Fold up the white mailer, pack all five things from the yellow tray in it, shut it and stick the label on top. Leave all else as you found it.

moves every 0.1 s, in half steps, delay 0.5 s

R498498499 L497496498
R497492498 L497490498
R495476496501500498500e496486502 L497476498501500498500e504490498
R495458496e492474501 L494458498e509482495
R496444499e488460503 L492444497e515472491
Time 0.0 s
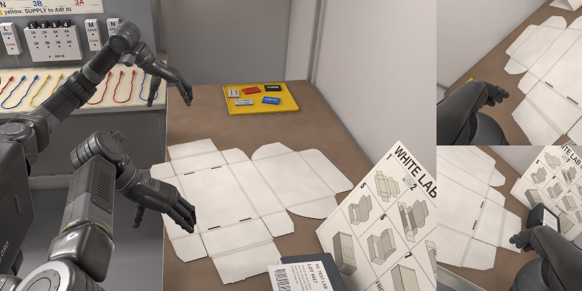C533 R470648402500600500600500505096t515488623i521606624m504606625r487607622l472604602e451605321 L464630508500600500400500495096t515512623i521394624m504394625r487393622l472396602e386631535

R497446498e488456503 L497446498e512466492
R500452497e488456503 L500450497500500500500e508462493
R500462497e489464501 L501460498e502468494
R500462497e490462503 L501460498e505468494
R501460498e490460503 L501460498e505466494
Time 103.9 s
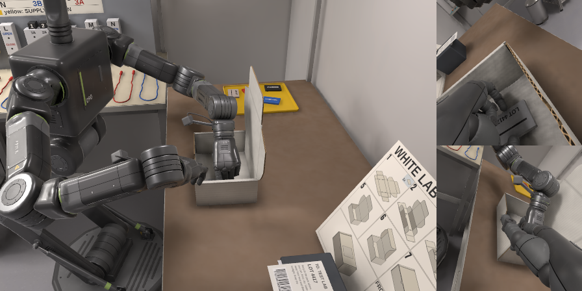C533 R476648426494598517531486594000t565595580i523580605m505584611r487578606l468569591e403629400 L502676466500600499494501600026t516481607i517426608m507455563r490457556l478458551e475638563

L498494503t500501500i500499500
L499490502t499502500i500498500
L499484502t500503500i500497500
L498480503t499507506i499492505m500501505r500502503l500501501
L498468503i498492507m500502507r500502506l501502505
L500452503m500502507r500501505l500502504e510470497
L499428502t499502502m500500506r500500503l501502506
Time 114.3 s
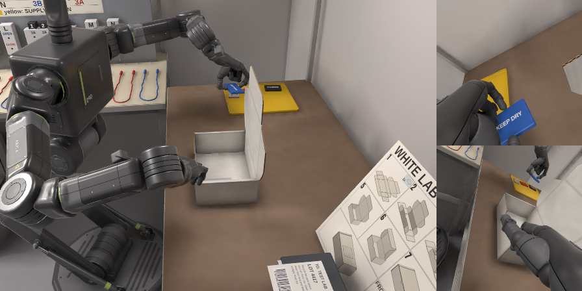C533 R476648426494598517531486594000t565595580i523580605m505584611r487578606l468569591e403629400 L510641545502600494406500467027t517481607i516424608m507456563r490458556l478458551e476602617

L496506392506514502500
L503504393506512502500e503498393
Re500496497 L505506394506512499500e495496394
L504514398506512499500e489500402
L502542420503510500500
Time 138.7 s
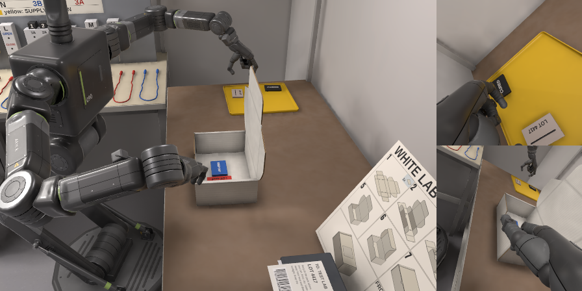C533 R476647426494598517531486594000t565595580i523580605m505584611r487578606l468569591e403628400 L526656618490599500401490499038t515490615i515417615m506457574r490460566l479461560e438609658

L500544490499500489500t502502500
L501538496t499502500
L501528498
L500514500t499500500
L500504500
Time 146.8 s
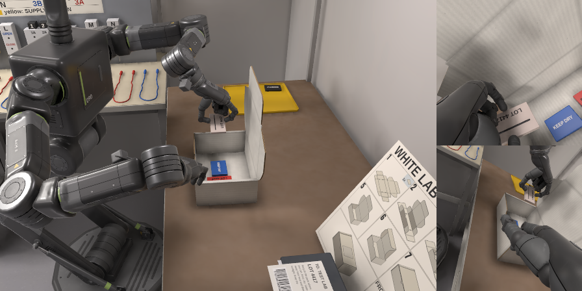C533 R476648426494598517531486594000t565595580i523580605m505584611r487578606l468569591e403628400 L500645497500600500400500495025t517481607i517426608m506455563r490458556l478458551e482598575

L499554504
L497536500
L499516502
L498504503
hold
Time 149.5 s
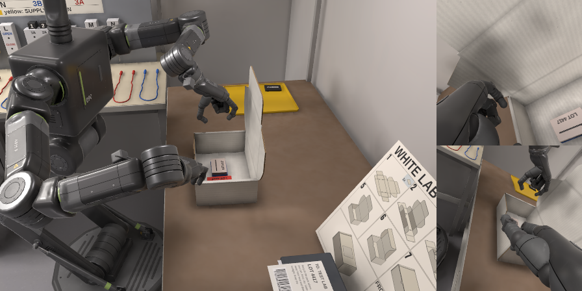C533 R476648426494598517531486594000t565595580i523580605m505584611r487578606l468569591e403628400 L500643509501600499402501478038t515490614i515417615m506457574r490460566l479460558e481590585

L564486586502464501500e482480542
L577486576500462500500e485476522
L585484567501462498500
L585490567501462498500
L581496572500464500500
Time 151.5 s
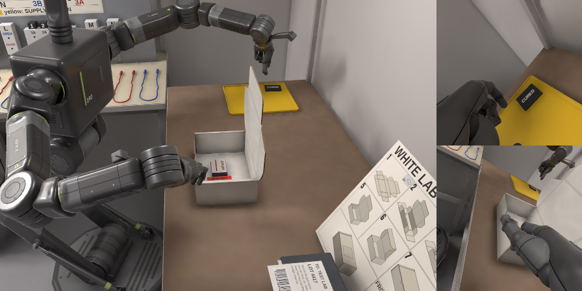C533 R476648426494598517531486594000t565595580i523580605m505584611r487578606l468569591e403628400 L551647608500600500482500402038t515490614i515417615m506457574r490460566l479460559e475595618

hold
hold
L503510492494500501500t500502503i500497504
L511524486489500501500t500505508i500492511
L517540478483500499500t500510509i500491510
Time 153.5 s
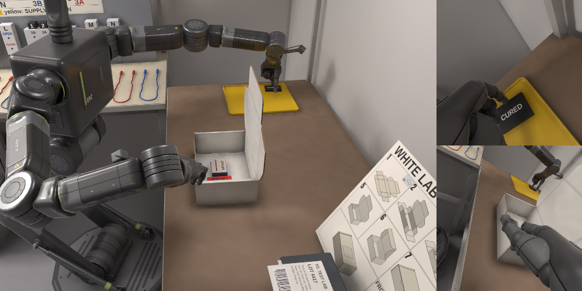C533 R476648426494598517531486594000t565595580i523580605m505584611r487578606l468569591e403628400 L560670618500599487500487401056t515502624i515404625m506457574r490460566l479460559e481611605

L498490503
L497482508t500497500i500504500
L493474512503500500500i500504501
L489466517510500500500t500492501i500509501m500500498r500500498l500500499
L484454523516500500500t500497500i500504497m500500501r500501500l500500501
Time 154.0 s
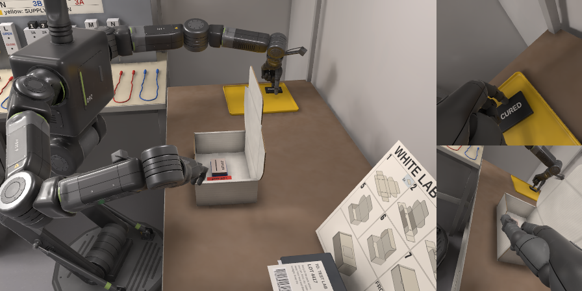C533 R476648426494598517531486594000t565595580i523580605m505584611r487578606l468569591e403628400 L560670614500599487499487401056t515502624i515405625m506457574r490460566l479460559e481610603

L482448526518500499500t500497497i500505493m500500501
L483456522514500498500t500498496i500502492m500500501r500500501
L488470516510500500500t500496492i500503492
L493484509
Lt500497493
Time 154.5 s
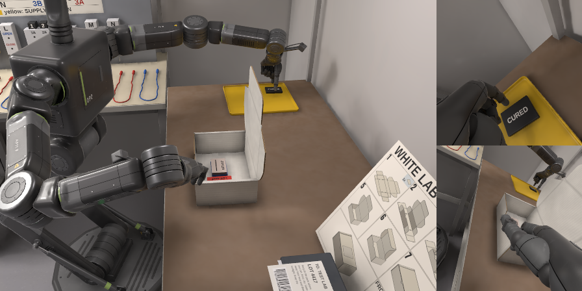C533 R476648426494598517531486594000t565595580i523580605m505584611r487578606l468569591e403628400 L559664617500600492499492400048t515497625i515411626m506457573r490460565l478460559e480605608

Lt500496499i500503499m500500499r500500499l501500499
Lt499499498i499500500m500499500r500500499l501500500
Lt500500499i500499500m500500501r501500500
Lm500500501r500500501
Li500499500
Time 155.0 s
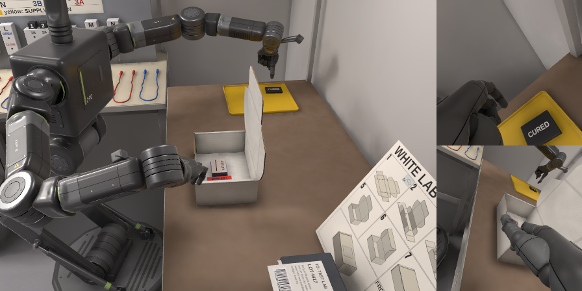C533 R476648426494598517531486594000t565595580i523580605m505584611r487578606l468569591e403628400 L556656621500600501499501400040t515491617i515417615m506457574r490460566l478460560e478601612

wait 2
L502512501
L507528501500498500500
L513544500
L514554498500498500500
L510560500
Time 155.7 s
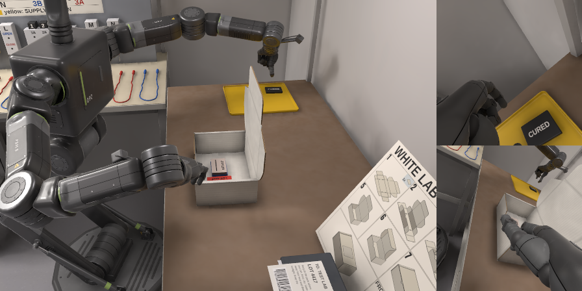C533 R476648426494598517531486594000t565595580i523580605m505584611r487578606l468569591e403628400 L556656621500600501499501400039t515490614i515416615m506456575r490460566l479460560e478601612

L504556501501498498500
L502544501
L499528502t500497496i500503496
L497518500t501492492i501508492
L497512500t502488493i502512494
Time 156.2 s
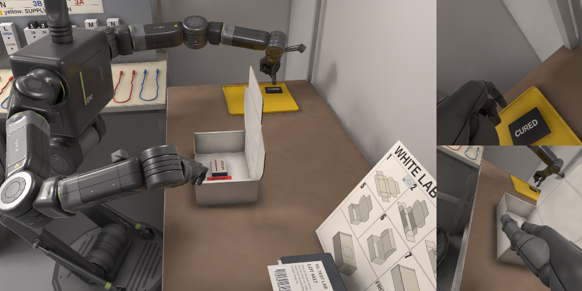C533 R476648426494598517531486594000t565595580i523580605m505584611r487578606l468569591e403628400 L560668621500600501501501400039t515490614i515416615m506456575r490460566l479460560e481610604

L497510500t502489496i502510497
L499508502t499501501i500500499m500500499r500500499l500500499
L497508500t499499501i500501499m500500497r500500498l500500498
Lr500500497l500500497
Lt501495498i501506499m500500497r500500497
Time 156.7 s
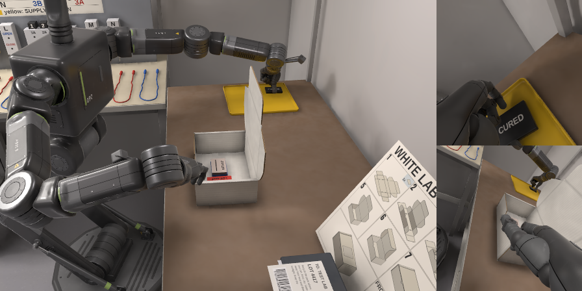C533 R476648426494598517531486594000t565595580i523580605m505584611r487578606l468569591e403628400 L560676621500600501502501400030t516485609i516422609m506456575r490460566l479460560e482615600

Lt501494497m500500497r500500497l500500498
Lt501493497i501506499m500500497r500500497l500500498
Li501507499m500500497r500500497l501500498
Lm500500497r500500497l501499498
hold
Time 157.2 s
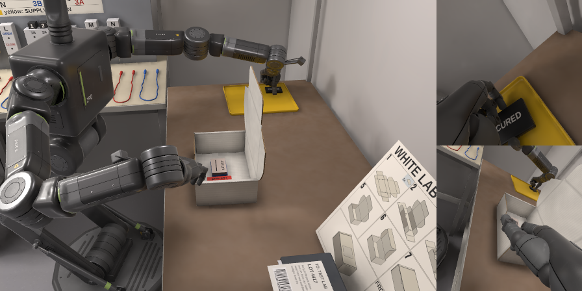C533 R476648426494598517531486594000t565595580i523580605m505584611r487578606l468569591e403628400 L560677621500600502502502400028t515483608i516424607m506456572r490460564l479460558e482616599

L498500503m500500497r500499497l500500498
L498488503
L499472502m500500497l500500498
L499450502500502500500e498464516
L496430502500506500500m500499498r499499499l500499498e496448528
L493412499499512502500
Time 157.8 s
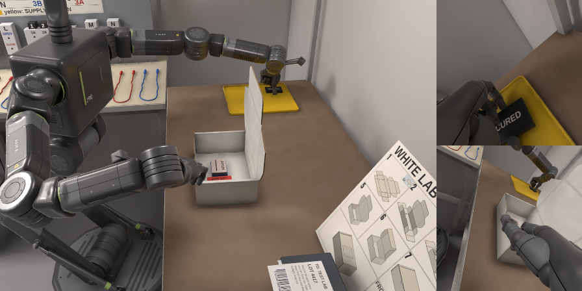C533 R476648426494598517531486594000t565595580i523580605m505584611r487578606l468569591e403628400 L560677621500600502502502400027t516482607i516424607m506456567r490460560l479460554e482616599

L492402488497520500500
L485408465498524499500r500499499l500499499
L476422437500524500500
L468444418499524502500
Re502500501 L465458406499524502500e490464510
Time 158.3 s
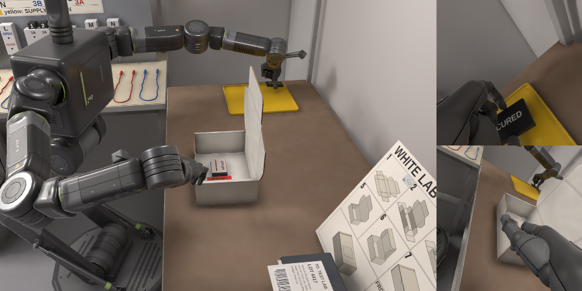C533 R476648426494598517531486594000t565595580i523580605m505584611r487578606l468569591e403628400 L560666621500600502498502400027t516481607i516424608m506456563r490459557l478459552e481606606

L463468405499524502500e494468498
L463470399499524502500e496470489
L463474402499524502500
L460476402499524502500
L457476402497526500500
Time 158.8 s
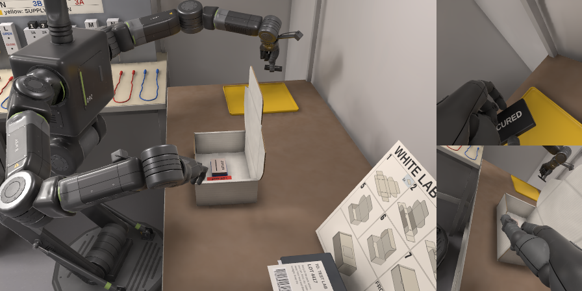C533 R476648426494598517531486594000t565595580i523580605m505584611r487578606l468569591e403628400 L555646606501600501477501403027t517481607i516424608m506455563r490458556l478458551e476593614

L451478407497524500500
L441484410499526502500e499480482
L433490417500530500500e498480486
L427494424500534500500e497484495
L422496434499534502500e497488498
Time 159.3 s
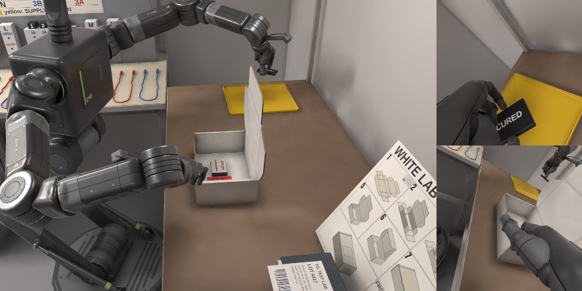C533 R476648426494598517531486594000t565595580i523580605m505584611r487578606l468569591e403628400 L546640582500600501458501409027t517481607i516424608m506455563r490458556l478458551e476588612

L418504440499536502500e497494500
L415508440499536502500e498494499
L417510437499536502500e503496487
L422510431499536502500e505494474
L434514419499536502500e510496452
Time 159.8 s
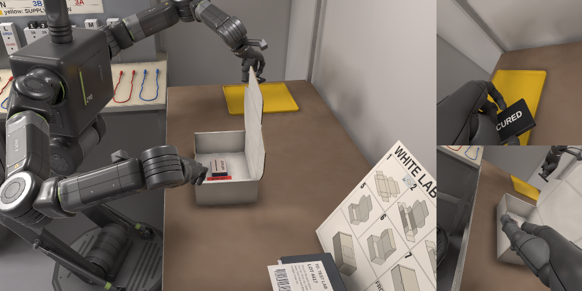C533 R476648426494598517531486594000t565595580i523580605m505584611r487578606l468569591e403628400 L528636557501600501433501426027t517481607i516424608m506455563r490458556l478458551e475583609

L445510411500532500500
L462512403500528500500
L475514399500526500500
L489512397500524500500e507504417
L496510395498524499500
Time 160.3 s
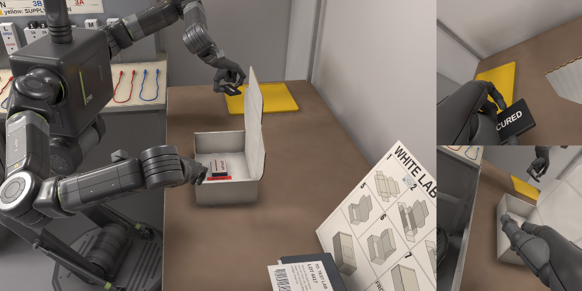C533 R476648426494598517531486594000t565595580i523580605m505584611r487578606l468569591e403629400 L507639539500600500412501452027t517481607i516424608m506455563r490458556l478458551e476581603

L501510396498524499500
L502516397498524499500
L502534407498522499500
L501556424498518499500e497538433
L501578457e498540455
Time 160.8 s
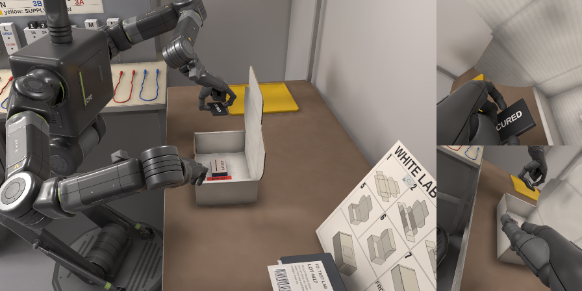C533 R476648426494598517531486594000t565595580i523580605m505584611r487578606l468569591e403628400 L500643512501600501403501475027t517481607i516424608m506455563r490458556l478458551e479582581

L501590486e504550475
L502582501t500495499i501509497r500499500e509564492
L499570504e508564496
L499552504e505552497
L499534502e503538500
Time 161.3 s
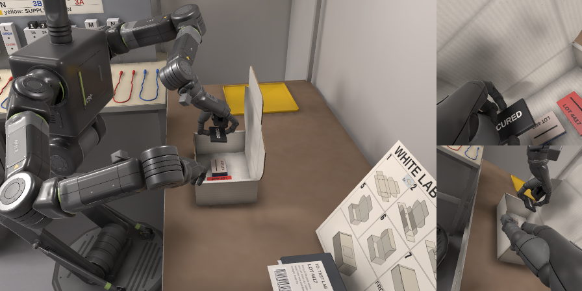C533 R476648426494598517531486594000t565595580i523580605m505584611r487578606l468569591e403629400 L500653487501600501400501494027t517481607i516424608m506455563r490458556l478458551e478591563

L499516502e501524498
hold
hold
hold
L498500503t500495499i501505499
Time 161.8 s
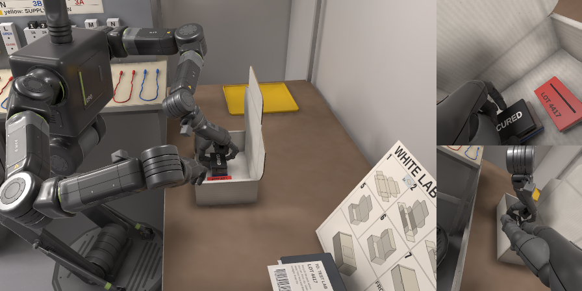C533 R476648426494598517531486594000t565595580i523580605m505584611r487578606l468569591e403629400 L500672486501600501400501494027t517482607i516424608m506455563r490457556l478458550e480605562

L498498503t500498500i500502500
L498496503t500501500i500499500
L498492503
L498486503t499502500i500498500
L498480503t499503502i499497502
L499470502t499506507i499494508m500501504r500501502l500501501
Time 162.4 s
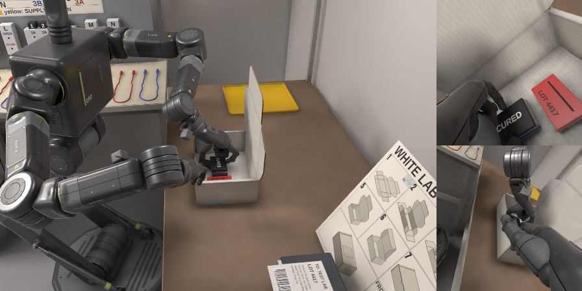C533 R476648426494598517531486594000t565595580i523580605m505584611r487578606l468569591e403629400 L500673486502600500400502494028t517483607i516425607m506455563r490457556l478458550e480606562

R498496506500502500500 L499456502i499494507m500500506r500502506l501502505
R499494520501508498500 L500434503m500500506r500501505l500502504
R500490538502516494500 L499416504i500499501m500500506r500501503l501502506e495450506
R499486556503526492500 L493404512500502500500i500500501m500501505r500500502
R499484568503532490500 L487398523499506502500m500501504r500500502l501500504
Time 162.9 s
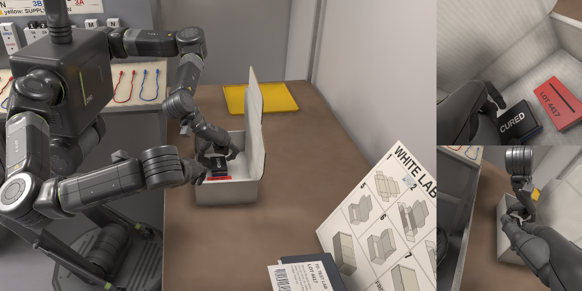C533 R476648426494598517531486594000t565595580i523580605m505584611r487578606l468569591e403629400 L500670486501600500400501494032t516485608i516422608m506455563r490457556l478458550e480605562

R500484574503534490500 L481406544496512505500t499500500r500500502l500500502
R502482575505534491500 L476416560497516508500m500500501r500500502l500500502
R502484578506534489500 L471424569495518509500r500500502e500464584
R502484575506532489500 L470426570495520509500r500500502e496470586
R500484574506532489500 L469426572495522509500e490472589
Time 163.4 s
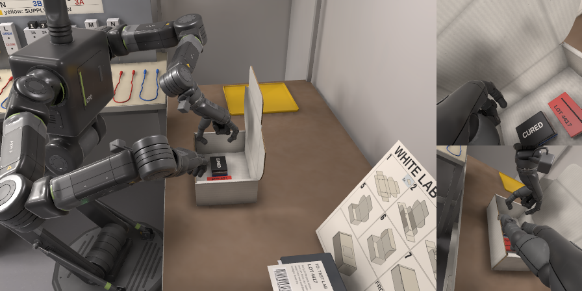C533 R476646436502598519546482587000t565595580i523580605m505584611r487578606l468569591e396629398 L499647488501600500400501496038t516490614i515417615m506457573r490459562l479461558e479592567

R502484575506534489500 L467428574495520509500r500501501
R502484575503534490500 L469428572494520511500r500501501
R500484577503534490500 L469428572494522511500
R500484577506532489500 L469426572495522509500
R501484570505530491500 L470428570495520509500
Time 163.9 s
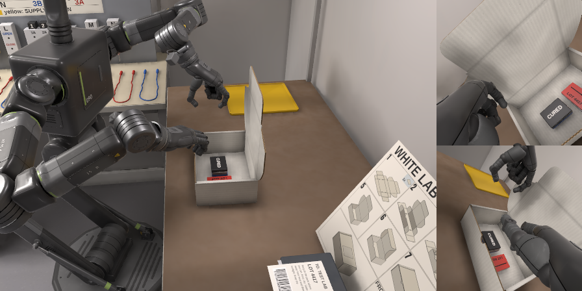C533 R478642456516597520568474568000t565595580i523580605m505584611r487578606l468569591e390627396 L492627505494600496401495513038t515490614i515417615m506457574r490459565l478461560e479583590

R502486555503526492500 L472434564495520509500
R502490540502518494500 L475444557495518509500
R499494520502510497500 L481458544498512506500
L488470528499508504500
L493484512
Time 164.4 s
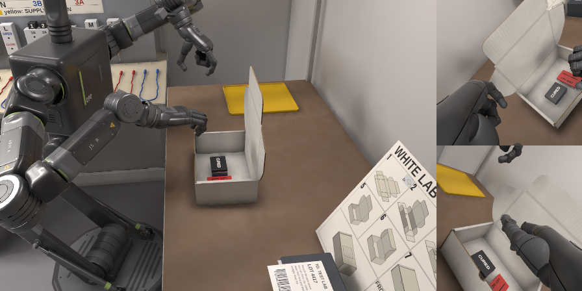C533 R479638475531594516583465544000t565595580i523580605m505584611r487578606l468569591e399631399 L483608524485599493406488532038t515490614i515417615m506457574r490460566l479461560e473580611

hold
hold
hold
hold
hold
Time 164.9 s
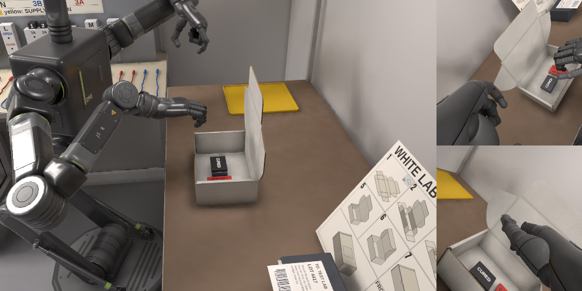C533 R479637480534593515585462536000t565595580i523580605m505584611r487578606l468569591e405634402 L479598533480598492410485542038t515490614i515417615m506457574r490460566l479461560e470580620

R499498502 Lt505498501i500497501m500500501
Lt529484502i501485502m499501515r500501505l500500501
Lt550463494i504459495m498472545r498491535l500500514
Lt552443479i508452488m497419545r494448554l493478540
Lt528432464i508461484m499397517r492404532l483435537
Lt494437462i508480488m500419488r494404498l481422515
Lt483460475i505489491m501464481r498440477l486437488
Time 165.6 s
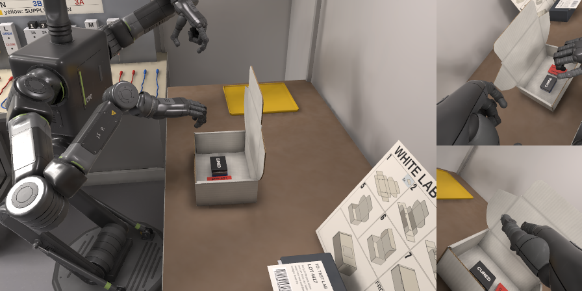C533 R479637480534593515585463536000t565595580i523580605m505584611r487578606l468569591e405634402 L479598533479598492410484542038t517489615i515415616m506457575r490460566l479461560e470580620

Lt485481488m501490491r500480484l496476486
Lt491494498i501497496m500493493r500495494l500492493
Ri500503502m500501500 Ll500496495
Rt498503499i501518508m500510505r500504502
Rt497504497i502538508m500532509r499521508l499509505 Lt499500502
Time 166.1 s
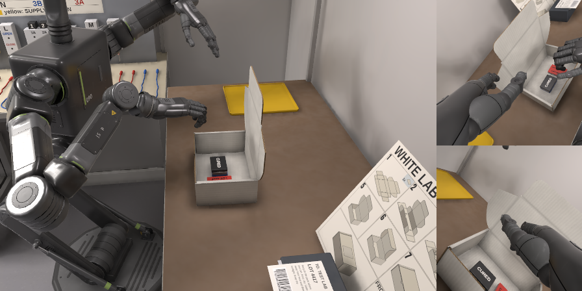C533 R479637480534593515585463536000t565595580i523580605m505584611r487578606l468569591e405634402 L479598533479598492410484542031t564402576i526360600m504354609r482360603l460387595e470580620

Rt495506496i503550497m499553501r497546505l496526508 Lt500500501l500499499
Rt493506497i502540489m499553490r496553496l494543501
Rt493504499i501523487m499535485r497542487l493543489
Rt495503499i500510492m500518487r498523486l496525490 Lt501500499
Ri501506494m500508493r499510491l498510492 Lt500500499
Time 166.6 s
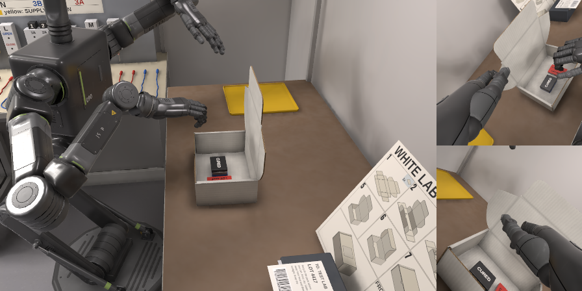C533 R479637480534593515585463536000t564597579i524598613m505595617r487584609l468570593e405634402 L479598533479598492410484542029t556396574i527357597m504347602r482355597l460378585e470580620

Rm500504496l499504496
Ri500502497r500502498 B499498501
Ri500501499m500501498 B497491504
Rt501500500m500502498 B494481509
Rr500501499 B491471513
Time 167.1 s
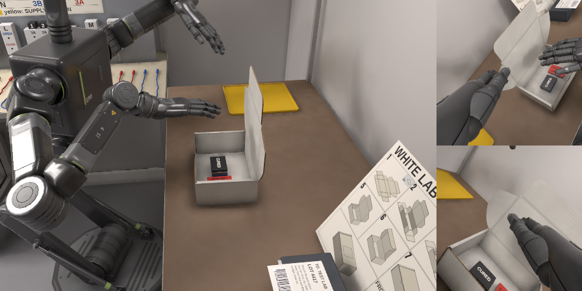C533 R479637480534593515585463536028t556603575i526640600m504651604r483642601l461620589e405634402 L479598533479598492410484542030t556396575i527357597m504347602r482355597l460377585e470580620

Rt501500500m500502497r500501498 B488462517
Rt498501500m500502497 B485454520
Rt501500500m500501499 B484448523
Rt498501500m500499500r500501498 B483444526
B482441527
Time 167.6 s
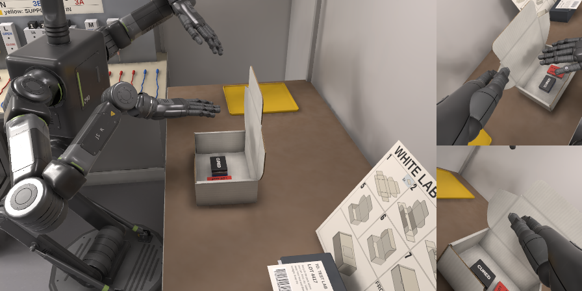C533 R477637477534593516584463539030t556604575i527643597m504653603r482645598l460622585e404634396 L476598530479597491409484539030t555396574i527357597m504347602r482355597l460377585e464580614

Rt499500500m500499501 B481438528
B481439528
Rt501500500r500502497 B481440528
B482444526
B484449523
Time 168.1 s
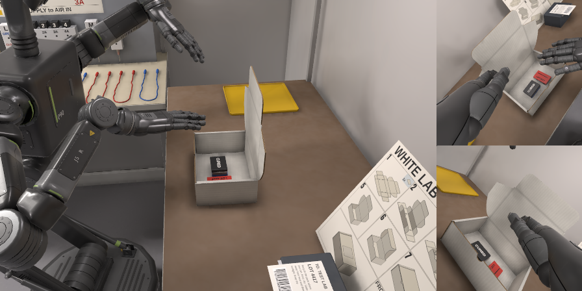C533 R467637458532593519580463546029t555604575i527643597m504653602r483643600l460622585e403634371 L461598511480598490406484531030t555396574i527357597m504347602r482355597l460377585e442580595

B486456520
B488463517
B491472513
B494482508
B497492504
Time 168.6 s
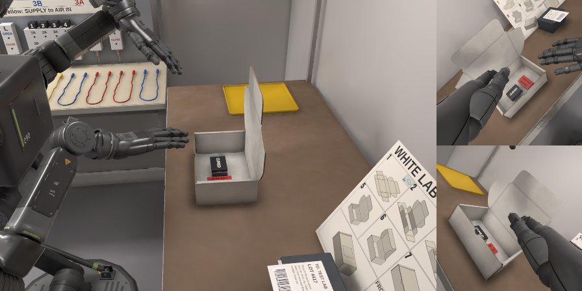C533 R458637436530593522575462554030t556604575i527643597m504654602r483642601l460622585e403634345 L447598488482598488404485521030t555396574i527357597m504347602r482355597l460377585e420580571

hold
hold
hold
hold
hold
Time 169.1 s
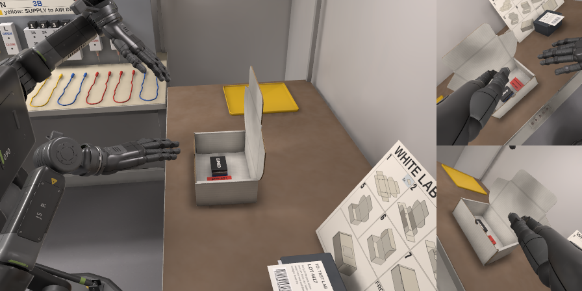C533 R456637427529593524573462557030t556604575i527643597m504654602r483642601l460622585e405634334 L442598479482598487403485517030t555396574i527357597m504347602r482355597l460377585e411580561

R498498499
hold
hold
R510498516 L518498504
R525496533 L539496503
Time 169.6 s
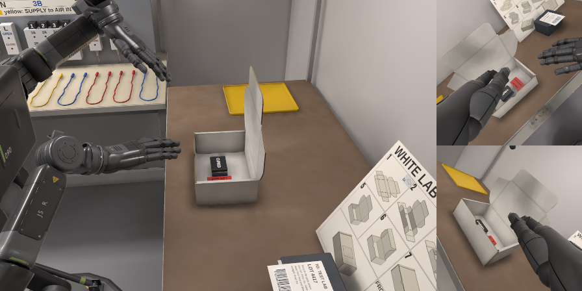C533 R456637428529593523573463557030t556604575i527643597m504654602r483642601l460622585e404634334 L442598479482598487403484517030t555396574i527357597m504347602r482355597l460377585e411580560

R542496553 L563494501
R553494568 L582492503
R562494577 L596492504
R564494581 L600492505
R564494584 L602492504e524494460
